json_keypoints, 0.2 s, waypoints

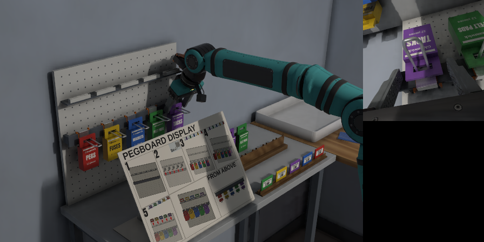R 861 169 1058, 51 8 -86, -15 99 0, 72. Camera -416 1041 1672, 75 -53 -40, -57 -82 0
{"arm": {"points": [800.5, 158.7, 1160.8, 868.5, 123.4, 1057.7, 854.5, 213.9, 1058.1]}}

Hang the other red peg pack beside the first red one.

{"arm": {"points": [793.7, 157.4, 1173.1, 861.8, 122.2, 1070.0, 847.7, 212.7, 1070.5]}}
